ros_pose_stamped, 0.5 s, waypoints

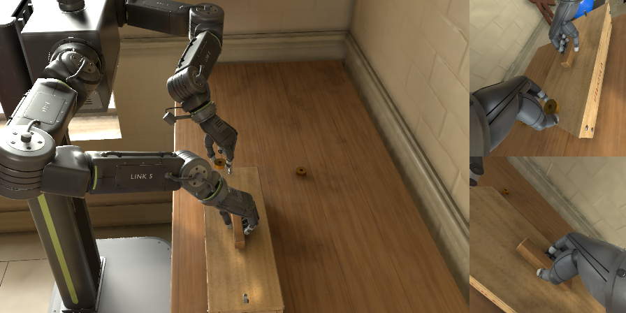R 410 -411 109, 0 2 -100, 100 9 0, 17, tips 13 24 105, 17 53 105, 4 53 105, -11 52 103, -23 52 91. L 383 -234 136, 0 0 -100, -80 60 0, 14, tips 12 -21 104, 12 -58 105, 6 -37 54, -9 -35 48, -18 -35 44. Base. Camera 349 -1167 893, 6 78 -62, 100 -7 0
right_pose: {position: {x: 0.4100, y: -0.4115, z: 0.1086}, orientation: {x: -0.673, y: -0.739, z: -0.007, w: 0.008}}
right_gripper: {position: 0.0167}
right_thumb: {thumb_x: 0.0130, thumb_y: 0.0239, thumb_z: 0.1045}
right_index: {index_x: 0.0166, index_y: 0.0533, index_z: 0.1048}
right_middle: {middle_x: 0.0036, middle_y: 0.0530, middle_z: 0.1048}
right_ring: {ring_x: -0.0105, ring_y: 0.0521, ring_z: 0.1026}
right_little: {little_x: -0.0226, little_y: 0.0518, little_z: 0.0912}
left_pose: {position: {x: 0.3826, y: -0.2339, z: 0.1362}, orientation: {x: -0.445, y: 0.896, z: 0.001, w: 0.001}}
left_gripper: {position: 0.0143}
left_thumb: {thumb_x: 0.0124, thumb_y: -0.0209, thumb_z: 0.1041}
left_index: {index_x: 0.0123, index_y: -0.0580, index_z: 0.1051}
left_middle: {middle_x: 0.0057, middle_y: -0.0374, middle_z: 0.0543}
left_ring: {ring_x: -0.0087, ring_y: -0.0354, ring_z: 0.0484}
left_little: {little_x: -0.0182, little_y: -0.0348, little_z: 0.0440}
base: {forward: 0.0000, left: 0.0000, turn_left: 0.000}

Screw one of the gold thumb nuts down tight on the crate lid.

right_pose: {position: {x: 0.4098, y: -0.4114, z: 0.1095}, orientation: {x: -0.673, y: -0.739, z: -0.007, w: 0.008}}
right_gripper: {position: 0.0014}
right_thumb: {thumb_x: 0.0139, thumb_y: 0.0468, thumb_z: 0.0966}
right_index: {index_x: 0.0167, index_y: 0.0373, index_z: 0.0988}
right_middle: {middle_x: 0.0038, middle_y: 0.0480, middle_z: 0.1028}
right_ring: {ring_x: -0.0099, ring_y: 0.0503, ring_z: 0.1023}
left_pose: {position: {x: 0.4049, y: -0.2289, z: 0.1344}, orientation: {x: -0.422, y: 0.906, z: -0.002, w: 0.002}}
left_gripper: {position: 0.0004}
left_thumb: {thumb_x: 0.0132, thumb_y: -0.0328, thumb_z: 0.1013}
left_index: {index_x: 0.0143, index_y: -0.0456, index_z: 0.1019}
left_middle: {middle_x: 0.0057, middle_y: -0.0374, middle_z: 0.0531}
left_ring: {ring_x: -0.0085, ring_y: -0.0360, ring_z: 0.0472}
left_little: {little_x: -0.0178, little_y: -0.0350, little_z: 0.0437}
base: {forward: -0.0001, left: 0.0001, turn_left: 0.000}
